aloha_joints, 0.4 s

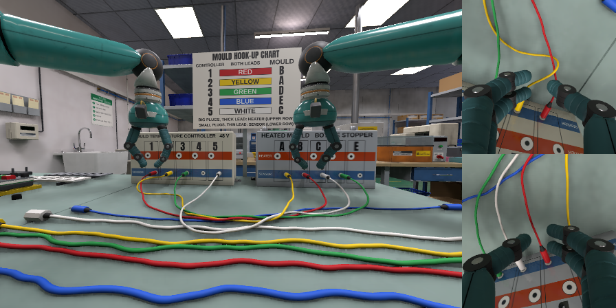R joints 115 61 -67 92 92 -97 -14, 571 -169 85, 7 -2 -100, 33 94 0, 18, tips 0 -18 146, 12 17 147, -12 17 147. L joints 115 71 -71 93 96 -94 -24, 568 239 85, 6 2 -100, -29 96 0, 18, tips 0 18 145, 12 -17 147, -12 -17 147. Torso joints 354. Base. Camera 182 6 124, 100 6 -5, 6 -100 0
[2.000, 1.244, -1.232, 1.632, 1.674, -1.641, -0.421, 0.14, 0.000, 0.018, 0.145, 0.012, -0.017, 0.147, -0.012, -0.017, 0.147, 2.001, 1.070, -1.173, 1.608, 1.614, -1.689, -0.239, 0.14, 0.000, -0.018, 0.146, 0.012, 0.017, 0.147, -0.012, 0.017, 0.147, 0.354, 0.000, 0.000, 0.000]

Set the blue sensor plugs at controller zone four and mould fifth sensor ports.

[1.990, 1.326, -1.219, 1.739, 1.697, -1.656, -0.140, 0.14, 0.000, 0.017, 0.145, 0.012, -0.017, 0.147, -0.012, -0.017, 0.147, 1.959, 1.226, -1.152, 1.682, 1.640, -1.700, -0.052, 0.14, 0.000, -0.018, 0.146, 0.012, 0.017, 0.147, -0.012, 0.016, 0.147, 0.353, 0.000, 0.000, 0.000]
